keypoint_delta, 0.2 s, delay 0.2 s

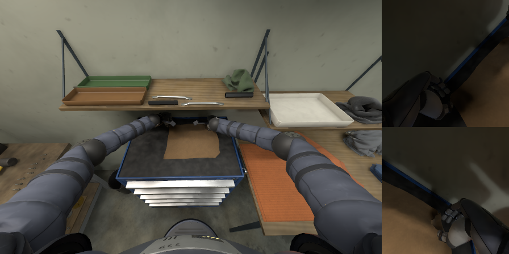R 125 649 573, 2 98 18, 9 -18 98, 24, tips 15 27 124, 21 66 125, 4 67 125, -13 67 122, -27 68 109. L -150 649 602, 5 98 20, -24 21 -95, 20, tips 15 -29 124, 21 -64 125, 4 -64 125, -12 -65 122, -28 -67 109. Base. Head 0 49. Camera 1649, 0 75 66, 100 0 0

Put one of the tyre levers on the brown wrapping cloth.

R504476463499496541491486530t500500500i500501500m500500500r500500500l500500500 L497472449514494543512485531t500500500i500500500m500500500r500500500l500501501 B500500500 E500500
